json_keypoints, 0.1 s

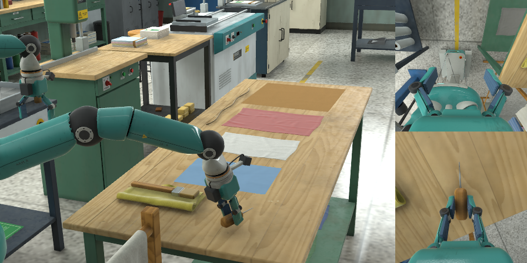R 358 -777 44, 31 -14 -94, -41 -91 0, 25. L 510 -75 193, 0 0 -100, 0 -100 0, 96. Camera -875 -1189 730, 87 36 -33, 37 -93 -3
{"right": {"points": [320.0, -759.7, 156.5, 366.8, -756.2, 43.8, 348.5, -796.9, 43.8]}, "left": {"points": [510.1, -75.3, 312.5, 509.9, -133.2, 192.5, 510.0, -17.2, 192.5]}}

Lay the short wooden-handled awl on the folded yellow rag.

{"right": {"points": [320.4, -759.8, 171.2, 365.4, -760.4, 58.6, 350.9, -792.8, 58.5]}, "left": {"points": [510.0, -75.1, 312.6, 509.8, -133.1, 192.6, 509.9, -17.1, 192.6]}}
